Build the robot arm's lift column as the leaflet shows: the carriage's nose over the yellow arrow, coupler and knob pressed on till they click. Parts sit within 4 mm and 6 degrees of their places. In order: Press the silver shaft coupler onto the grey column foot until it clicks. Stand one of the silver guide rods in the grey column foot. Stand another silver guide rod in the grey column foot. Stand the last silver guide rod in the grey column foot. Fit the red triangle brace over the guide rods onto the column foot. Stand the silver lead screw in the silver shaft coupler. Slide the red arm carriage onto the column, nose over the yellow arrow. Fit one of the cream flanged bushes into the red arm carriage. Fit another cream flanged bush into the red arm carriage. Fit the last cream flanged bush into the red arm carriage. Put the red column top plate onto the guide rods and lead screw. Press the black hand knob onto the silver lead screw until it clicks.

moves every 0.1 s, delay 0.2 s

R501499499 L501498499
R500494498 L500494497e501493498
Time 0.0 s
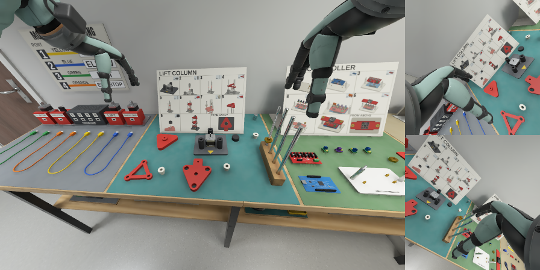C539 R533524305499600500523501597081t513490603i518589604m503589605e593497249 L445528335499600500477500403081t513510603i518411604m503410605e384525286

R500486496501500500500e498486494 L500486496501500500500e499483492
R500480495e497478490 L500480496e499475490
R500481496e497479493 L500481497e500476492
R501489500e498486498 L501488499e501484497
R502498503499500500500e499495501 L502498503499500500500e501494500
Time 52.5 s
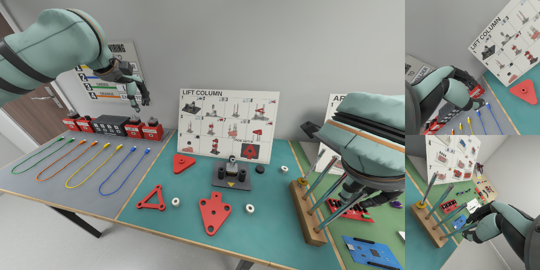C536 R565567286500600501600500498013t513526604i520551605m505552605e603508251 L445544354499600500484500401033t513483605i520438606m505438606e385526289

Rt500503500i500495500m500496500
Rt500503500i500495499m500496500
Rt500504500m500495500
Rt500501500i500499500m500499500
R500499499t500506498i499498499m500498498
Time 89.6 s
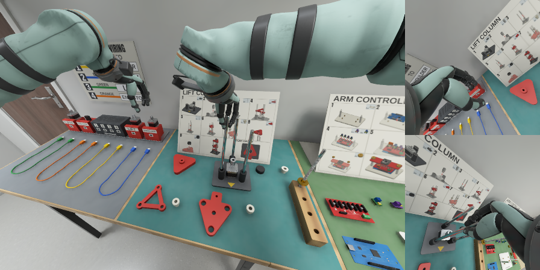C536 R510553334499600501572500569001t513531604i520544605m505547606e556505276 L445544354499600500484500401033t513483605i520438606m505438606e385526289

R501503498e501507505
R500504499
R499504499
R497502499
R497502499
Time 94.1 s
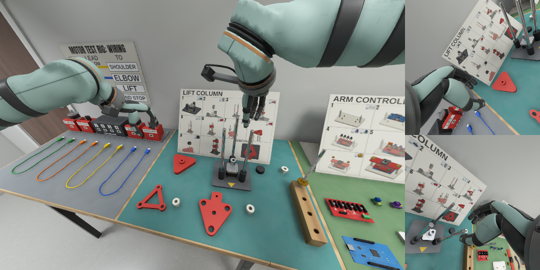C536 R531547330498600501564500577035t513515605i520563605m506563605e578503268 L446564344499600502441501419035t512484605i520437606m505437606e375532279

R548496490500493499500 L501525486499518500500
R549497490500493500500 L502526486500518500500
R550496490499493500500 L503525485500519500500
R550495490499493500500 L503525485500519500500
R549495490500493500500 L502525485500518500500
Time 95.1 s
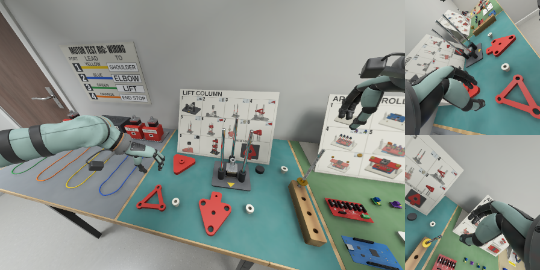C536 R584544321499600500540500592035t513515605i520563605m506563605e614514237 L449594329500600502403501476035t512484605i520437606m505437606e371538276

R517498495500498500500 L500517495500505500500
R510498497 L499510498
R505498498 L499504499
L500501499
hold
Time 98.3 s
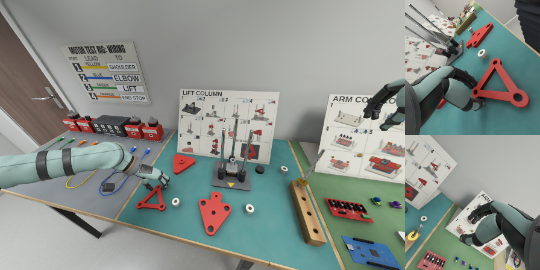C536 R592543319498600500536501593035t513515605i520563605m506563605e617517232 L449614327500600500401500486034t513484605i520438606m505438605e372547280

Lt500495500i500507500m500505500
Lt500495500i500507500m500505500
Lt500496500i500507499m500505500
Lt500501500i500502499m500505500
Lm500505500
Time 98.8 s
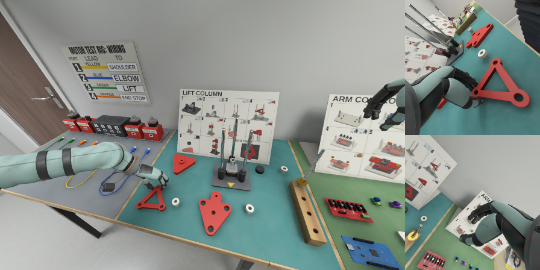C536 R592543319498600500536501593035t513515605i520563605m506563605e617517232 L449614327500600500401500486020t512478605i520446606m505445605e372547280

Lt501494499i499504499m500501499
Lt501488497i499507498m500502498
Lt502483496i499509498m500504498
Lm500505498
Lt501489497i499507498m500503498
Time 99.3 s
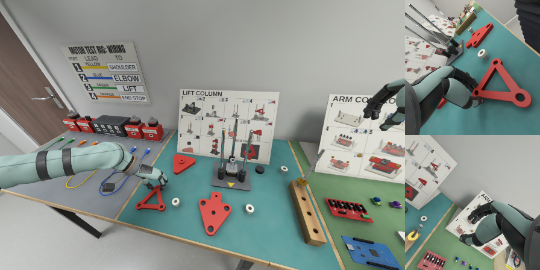C536 R592543319498600500536501593035t513515605i520563605m506563605e617517232 L449614327500600500401500486017t512477604i521448606m505447605e372547280

Lm500503499
hold
hold
L501489499
L503478499
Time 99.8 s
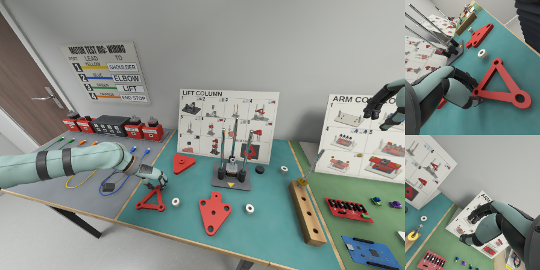C536 R592543319498600500536501593035t513515605i520563605m506563605e617517232 L449614327500600500401500485017t512477604i521448606m505447605e372547280

L510468501
L519462505499500500500e509494512
L527460508498501501500e514497522
L531460509498501501500e518498527
L532460510498501500500
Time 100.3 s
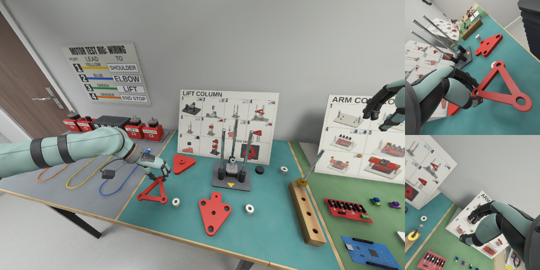C536 R592544320499600500536500593035t513515605i520563605m506563605e617517232 L458595330499600499401499486017t512477604i521448606m505447605e376544285

L532460511498501500500
R500497498500499500500 L532459510498501500500
L532459509498501500500t503490498
L533459509498501500500
L533460510498501500500t503488497i498508497m500504498
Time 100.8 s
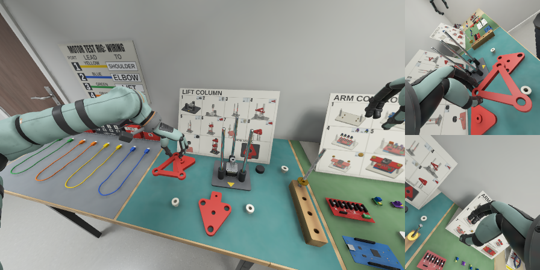C537 R592543319499600500536501593035t513515605i520563605m506563605e617517231 L474574335499600494401498488017t512477604i521448606m505447605e389539298

L532461511t502487496i498509497
L532462511499500500500t502485496m500505498
R499498499 L534463510498501500500
L535464510498501499500
L538469512499501499500e550482511
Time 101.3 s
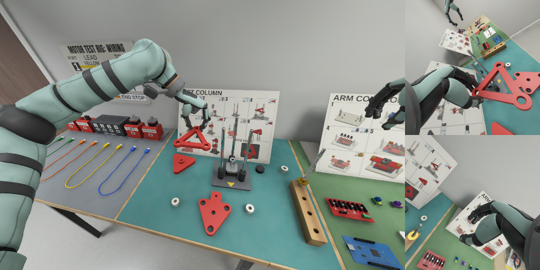C537 R592543319499600500536501593035t513515605i520563605m506563605e617517231 L493553341498599490401497490017t513477604i521448606m506447605e410531309

L541476513499501500500
L542488512499500500500
L539502512499500500500e550507505
L530511510499501500500e539514503
L519515507
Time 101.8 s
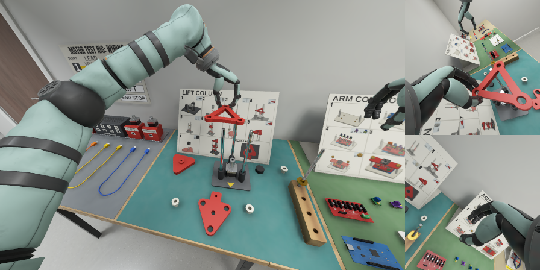C536 R592543319498600500536501593035t513515605i520563605m506563605e616517231 L515544348497599486400496492017t513477604i521448606m506447605e438526313

L508513503
L501509500t502488497m499503499
L498504499t502490498i498508498
L498501499
Lm500502500
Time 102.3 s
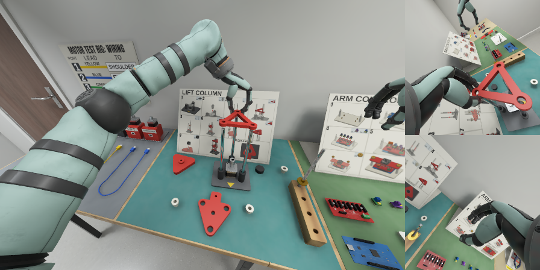C536 R592543319498600500536501593035t513515605i520563605m506563605e617517231 L521550350497599485400496493017t513477605i521448606m505447605e444530314

Lt502489497
hold
hold
hold
hold
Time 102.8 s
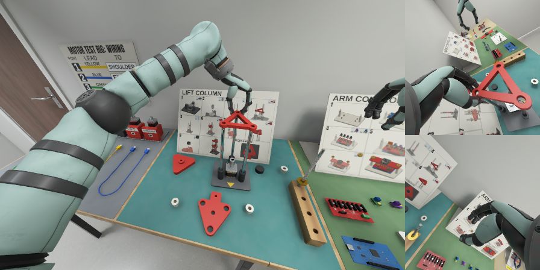C536 R592543319498600500536501593035t513515605i520563605m506563605e617517231 L521551350497599486400496493017t513477605i521448606m505447605e444530314

hold
L497499499
hold
L498498498
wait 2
L499499499499500498500
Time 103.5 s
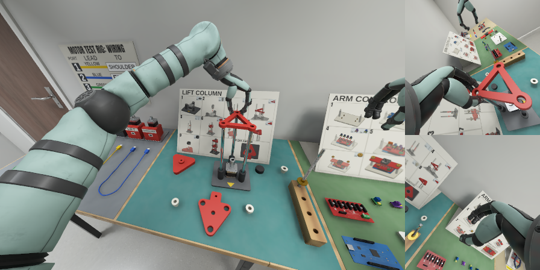C536 R592543319498600500536501593035t513515605i520563605m506563605e617517231 L521551350497599485400496493017t513477605i521448606m505447605e444530314

L499500500498500497500
L499500500498500497500
L499500499498500497500
L499500499498500497500
L498500499498500497500
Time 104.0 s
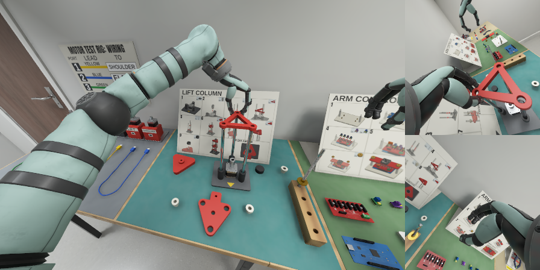C536 R592543319498600500536501593035t513515605i520563605m506563605e616517231 L521551350502598482400500493017t513477605i521448606m505447605e443532315

L498499499
hold
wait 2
L499500499500499501500
L499502499
L499503499
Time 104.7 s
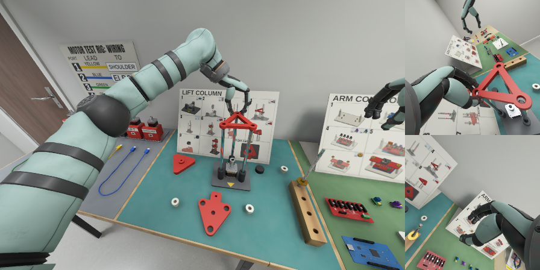C536 R592543319498600500536501593035t513515605i520563605m506563605e617517231 L521552350503598481400502493017t513477605i521448606m505447605e442533315

L498504499
L498504499t501490498i498509497
L498504499
L499504499
L499504499
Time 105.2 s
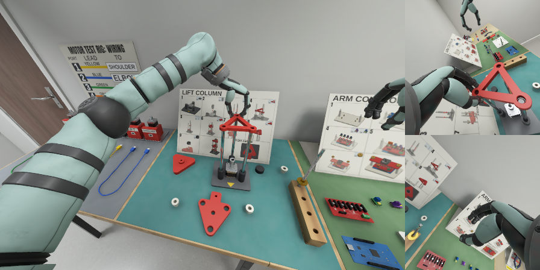C536 R592543319498600500536501593035t513515605i520563605m506563605e617517231 L521554351503598481400501492017t512477605i520448606m505447605e442535315

L499503498
L498501498
hold
hold
L499501499
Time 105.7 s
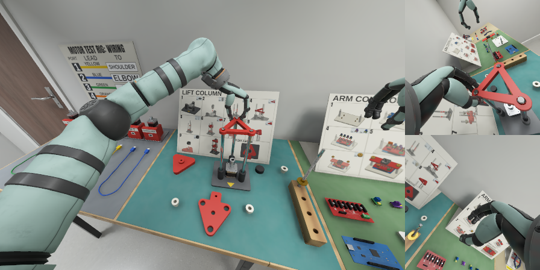C536 R592543319498600500536501593035t513515605i520563605m506563605e617517231 L521557351503598481400501492017t512477605i520448606m505447605e441536316

L499504499
L499504499
L498502499499500500500
L498500499494500500500
L499498501488500499500e520508500
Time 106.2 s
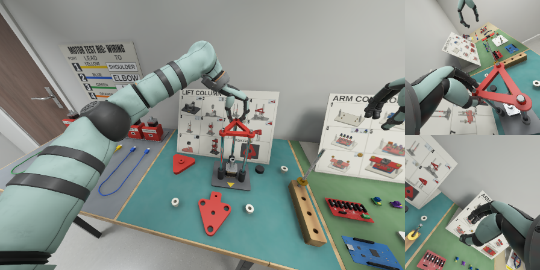C536 R592543319498600500536501593035t513515605i520563605m506563605e616517231 L521559351503598480400501492017t512477605i520448606m505447605e441537316

L499498501485500499500
L499499501485500499500e526508497
L499498500491500499500t502487497i498509497
L498499498499500500500t502486496i498510496m500503499
L498498496508500501500t502487496m500502499e495505502
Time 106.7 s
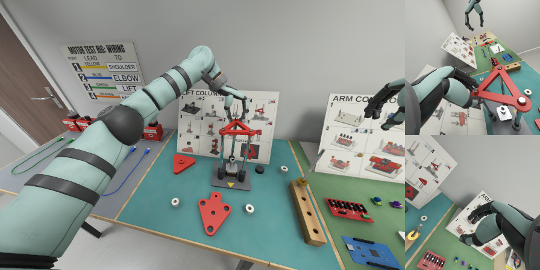C536 R592543319498600500536501593035t513515605i520563605m506563605e616517231 L521559351504591458400501492017t512477605i520448606m505447605e450540315

L498497496513500501500t502490497i499508497
L498497497510500500500t503489497
Lt503488497i499509497
Lt502489497
Lt502490498i498508498m500501500
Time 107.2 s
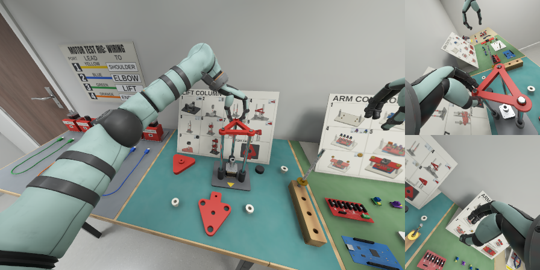C536 R592543319498600500536501593035t513515605i520563605m506563605e617517231 L521558351504596471400501492017t512477605i520448606m505447605e446542316

L499500499t501489497i498506498m500503498
L498508498
L498517498
L498524499
L498529499
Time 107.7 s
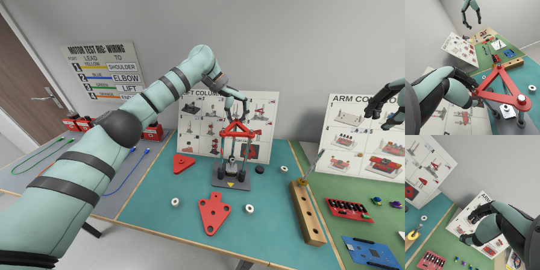C536 R592543319498600500536501593035t513515605i520563605m506563605e616517231 L521561351503596471400501492017t512477604i520448606m505447604e444545317

L499531499
L499530499
L498530499
L498530499
L499530498
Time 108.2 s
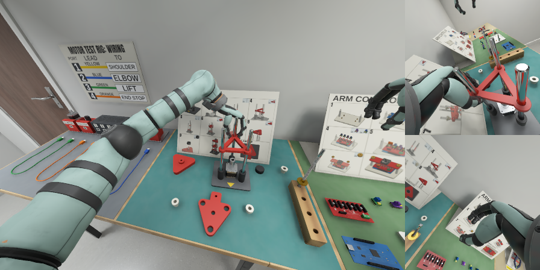C536 R592543319498600500536501593035t513515605i520563605m506563605e617517231 L521578351504596471400501492017t512477604i520448606m505447604e441556317

L499530498
L498527499
L498522499
L499515499
L499508499
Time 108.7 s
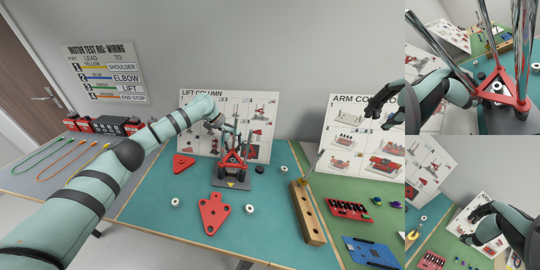C536 R592543319498600500536501593035t513515605i520563605m506563605e617517231 L521595351504596471400501492017t512477604i520447606m505447604e440565316

L498503499
hold
L499498499
hold
hold
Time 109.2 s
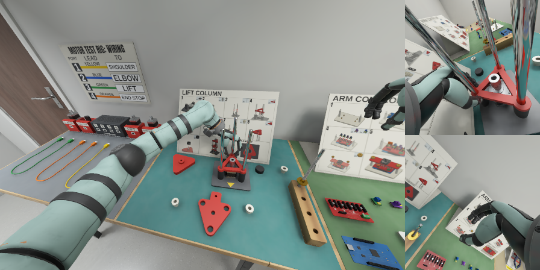C536 R592543319498600500536501593035t513515605i520563605m506563605e616517231 L521599351504596471400501492017t512477604i520447606m505447604e440567316

Lt501491498i499506498m500503499
Lt501496500i500503500m500501500
Lt500501500i500499500m500499500
Lt500501500i500499500
Lt500502500i500498500m500498500
Lt500502500i500498500m500497500
Lt500504500i499495500m500495500
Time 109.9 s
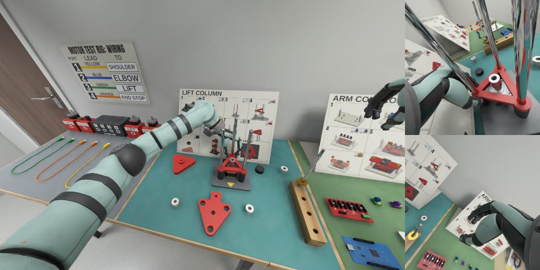C536 R592543319498600500536501593035t513515605i520563605m506563605e616517231 L521599351504596471400501492020t512479605i520446606m505446604e441567316

Li500493499m500495500
Lt501503500m500496501
hold
Li500499500
Lm500499500
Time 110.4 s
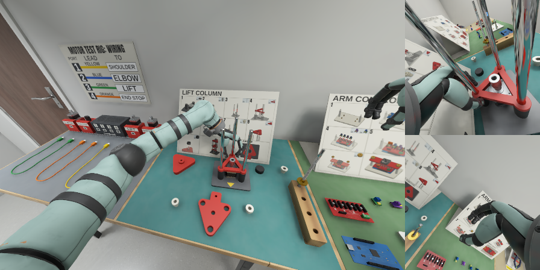C536 R592543319498600500536501593035t513515605i520563605m506563605e617517231 L521599351504596471400501492031t512482605i520439605m505439605e441567316

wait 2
R492501499500503499500t500503500i500499500m500498500 L498493506
R483504499500506499500t500506500i500496500m500495500 L496486513
R473507498500509500500t500505500 L490477518501499501500
R467511498500512500500i500496500 L483470519502497501500
R466513498500513500500t500503499i500499500m500498499 L471469510503495501500
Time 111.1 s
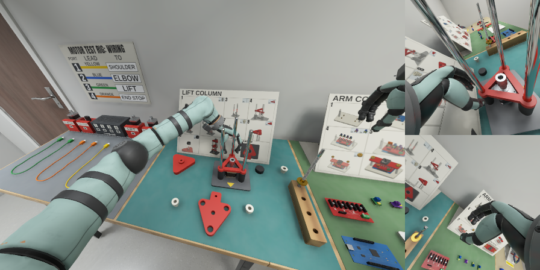C536 R585546318499600500544501590027t513520605i520560605m506559605e615515235 L519594356503596471400501491032t513483605i520438605m505438605e443562317

R469513498500511500500t500508499i500497500m500496499 L461471499505494501500
R478514498500507500500t500501500i500501500m500499500 L457472494505493501500
R488516499500504500500t500498500i500499500m500501500 L456472493504493502500
R496513499 L457470494504493502500
R500507499m500501500 L458471495504493502500
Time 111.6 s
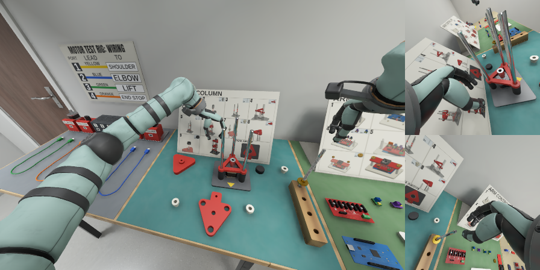C536 R573554318499600500559501581021t513523604i520558605m506556605e611513244 L500578358504598480402500480032t513483605i520438605m505438605e423556316

R500503498 L457471494504493502500
L456471493504493502500
L457472493504494502500
R500498499 L457472494504494502500
L458472495504493502500
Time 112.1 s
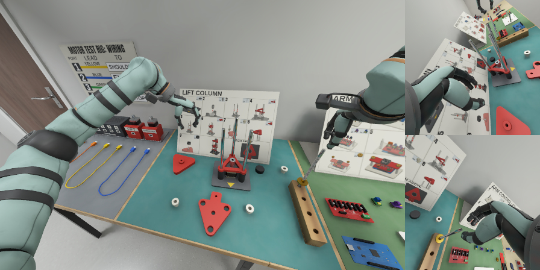C536 R572557318499600500559501581024t513521604i520557605m506557605e611514244 L473561356503600490406499465032t513483605i520438605m505438605e402547308

L459472494504493502500
L460473494504493502500
L463475495504494502500
L470479495503495501500
L477485496502496501500
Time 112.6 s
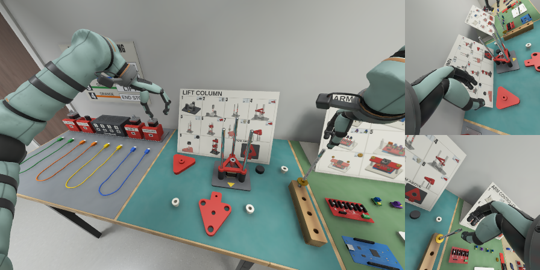C536 R573557318499600500559501581024t513521604i520557605m506557605e611514244 L453548354501600498411500454032t513483605i520438605m505438605e388539298

L485490497501498501500
L492493498501499501500
L497495499
L499497499
hold
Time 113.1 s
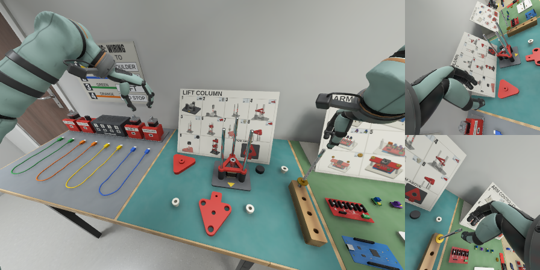C536 R573557318499600500559501581024t513521604i520557605m506557605e611514244 L445543353500600501413500451032t513483605i520438605m505438605e385537294

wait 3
L502498498
hold
hold
L501499499
hold
R500500499
R500505499
